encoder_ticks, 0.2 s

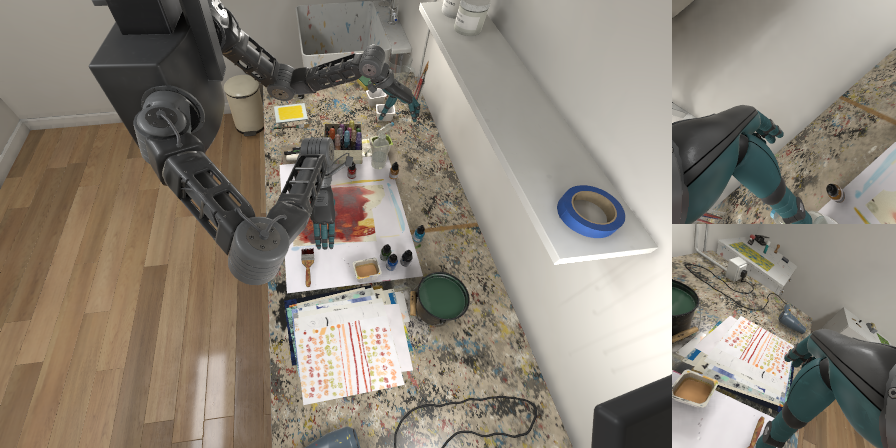R joints 75 54 -99 129 -120 114 -16, 374 -268 281, 1 2 -100, 3 -100 -2, 96, tips 15 -12 123, 21 106 124, 4 106 125, -13 107 122. L joints 30 14 -20 96 14 -83 17, 628 173 300, 1 -1 -100, -100 9 -1, 96, tips 15 12 123, 21 -106 124, 4 -106 125, -13 -107 122. Torso joints 537. Base. Camera 379 -827 1125, 2 56 -83, 100 -3 0
2905,2667,927,3510,683,3349,1867,96,15,-12,123,21,106,124,4,106,125,-13,107,122,2388,2206,1824,3138,2205,1107,2237,96,15,12,123,21,-106,124,4,-106,125,-13,-107,122,537,0,0,2048

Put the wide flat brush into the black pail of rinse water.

2905,2667,926,3511,683,3349,1867,90,15,-12,123,18,106,124,4,72,118,-13,83,121,2388,2207,1824,3139,2205,1107,2237,96,15,12,123,21,-106,124,4,-106,125,-13,-107,122,537,0,0,2048
